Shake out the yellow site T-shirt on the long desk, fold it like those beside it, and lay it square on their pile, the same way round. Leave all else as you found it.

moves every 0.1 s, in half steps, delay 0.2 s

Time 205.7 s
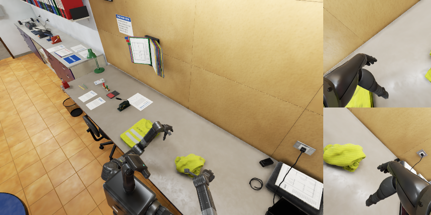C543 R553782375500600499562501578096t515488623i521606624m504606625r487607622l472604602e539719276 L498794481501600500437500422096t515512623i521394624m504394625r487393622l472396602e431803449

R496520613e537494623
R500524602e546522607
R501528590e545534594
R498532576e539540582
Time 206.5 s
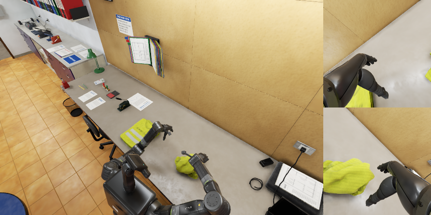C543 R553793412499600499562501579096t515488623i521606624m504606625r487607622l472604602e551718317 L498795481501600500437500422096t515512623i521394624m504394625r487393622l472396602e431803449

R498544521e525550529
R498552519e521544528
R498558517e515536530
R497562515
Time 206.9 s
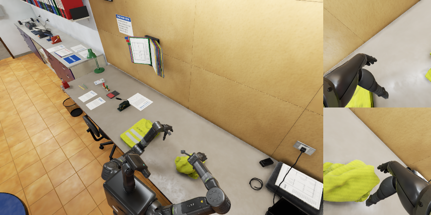C543 R553801417500600499562501578096t515488623i521606624m504606625r487607622l472604602e556726324 L498794481501600500437500422096t515512623i521394624m504394625r487393622l472396602e431803449

R498562511
R497558507
R498550502
R498532498
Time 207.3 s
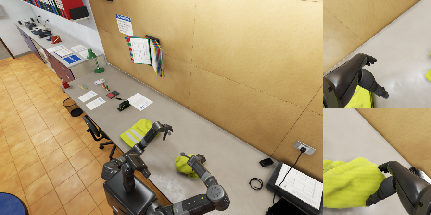C543 R552813420500600499562501579096t515488623i521606624m504606625r487607622l472604602e559733330 L498794481501600500437500422096t515512623i521394624m504394625r487393622l472396602e431803449

R498514498
L498498498
hold
hold
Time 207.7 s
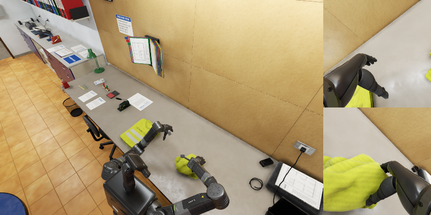C543 R552819420500600499562501578096t515488623i521606624m504606625r487607622l472604602e559736332 L498794481501600500437500422096t515512623i521394624m504394625r487393622l472396602e431803449

hold
hold
R498496498
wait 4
Rt500503501i500497501m500497500r500497500l500498501
Rt500504501i500495501m500495500r500495500l500497502
Rt500505501m500495500r500495500
Rt500504501i500494501m500495500r500495500
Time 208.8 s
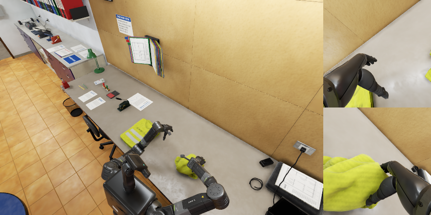C543 R552819420500600499562501578096t515489623i521605625m504605625r488605622l472603603e559736332 L498794481501600500437500422096t515512623i521394624m504394625r487393622l472396602e431803449

Rt500506500i500494500m500495500r500495500l500497502
Rm500495500r500495500l500496502
Rt500505500i500496500m500495500r500495500
Rt500505500i500494500m500495500r500495500
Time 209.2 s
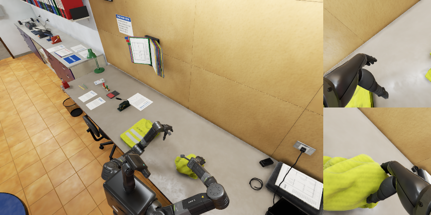C543 R552819420500600499562501578087t515495624i521597625m504598625r488598622l472600605e559736332 L498794481501600500437500422096t515512623i521394624m504394625r487393622l472396602e431803449

Rt500506500m500495500r500495500l501498501
Rt500506500i500495500m500495500r500495500
Rt500506500i500494500m500495500r500495500l500498501
Rt500506500i500494500m500495500r500495500l500496502
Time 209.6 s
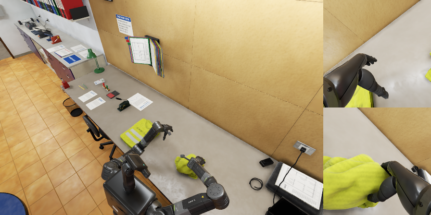C543 R552819420500600499562501578076t515501624i521592625m504592625r488592622l472597606e559736332 L498794481501600500437500422096t515512623i521394624m504394625r487393622l472396602e431803449

Rt500506500i500494500m500495500r500495500
Rt500506500i500494500m500495500r500495500l500496502
Rt500505500i500494500m500495500r500495500l500496501
Rt500505500i500494500m500495500r500495500l500496501
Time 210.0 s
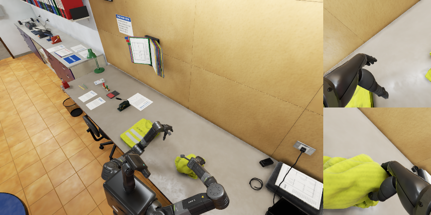C543 R552819420500600499562501578064t515507624i521586625m504586625r488586622l472593608e559736332 L498794481501600500437500422096t515512623i521394624m504394625r487393622l472396602e431803449

Rt500505500i500495500m500495500r500495500l500496500
Ri500495500m500495500r500495500
Rt500505500i500495500m500495500r500495500
Ri500495500m500495500r500495500
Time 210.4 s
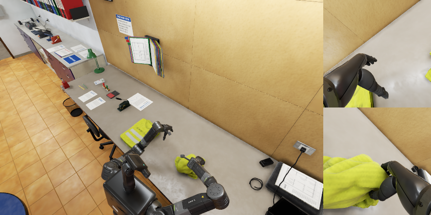C543 R552819420500600499562501578054t515511624i521580625m504580625r488580622l473584611e559736332 L498794481501600500437500422096t515512623i521394624m504394625r487393622l472396602e431803449

Rt500505500i500495500m500495500r500495500l499503498
Rt500505500i500495500m500495500r500495500l499503498
Ri500495500m500495500r500495500l499508498
Rt500505500i500495500m500495500r500495500
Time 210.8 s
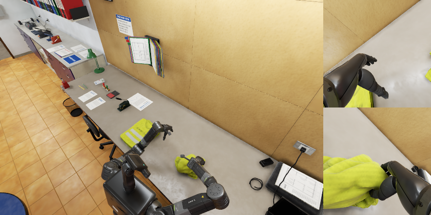C543 R552819420500600499562501578045t515515624i521576625m504574625r488574622l473583611e559736332 L498794481501600500437500422096t515512623i521394624m504394625r487393622l472396602e431803449

Ri500495500m500495500r500495500
Rt499505500i500495500m500495500r500495500
Rt499505500i500494500m500495500r500495500
Rt500506500i500494500m500495500r500495500
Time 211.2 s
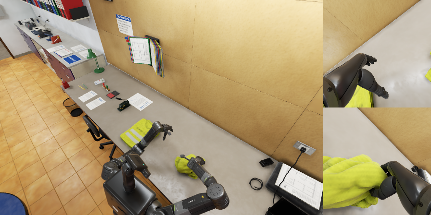C543 R552819420500600499562501578037t516517625i521571626m504568625r488568622l472590609e559736332 L498794481501600500437500422096t515512623i521394624m504394625r487393622l472396602e431803449

Rt500506500i500493500m500494500r500495500
Rt500506500i500493500m500494500r500495500
Rt500507499i500492499m500494499r500494500
Rt500508499i500491499m500493499r500494500
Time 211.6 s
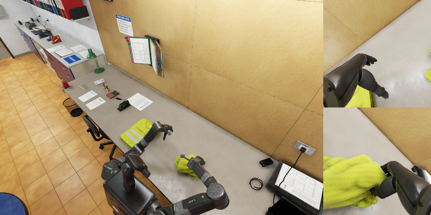C543 R552819420500600499562501578029t515521625i521566626m504563626r488562622l472591609e559736332 L498794481501600500437500422096t515512623i521394624m504394625r487393622l472396602e431803449

Ri500492499m500494499r500494500
Rt500502499i500492499m500494499r500494500
Ri500492499m500494499r500494499
Ri500492499m500494499r500494499
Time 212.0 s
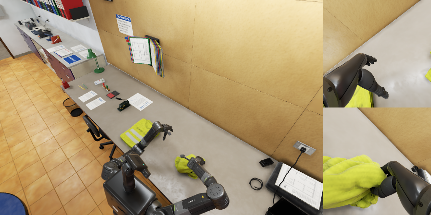C543 R552819420500600499562501578021t515523625i521561626m504558626r488556622l472591609e559736332 L498794481501600500437500422096t515512623i521394624m504394625r487393622l472396602e431803449

Rt500503500i500492499m500494500r500494499
Rt500503500i500492499m500494500
Ri500491498m500493499r500497500
Rt500513498i499493497m500496498
